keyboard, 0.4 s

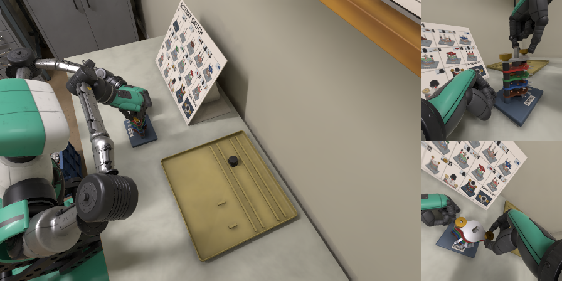R -231 673 568, 0 100 0, 94 0 33, 10, tips 15 30 124, 15 64 125, 6 45 63, -10 43 56, -22 42 51. L -239 782 668, 38 67 -63, -87 49 0, 0, tips 21 -44 80, 18 -45 124, 6 -43 74, -10 -40 67, -22 -39 60. Base. Camera 806, 2 82 58, 100 -2 0

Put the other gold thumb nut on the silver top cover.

R> z7 thumb -5 -13 2 index 2 12 2 middle 0 0 3 ring 0 -1 3 little -1 0 1
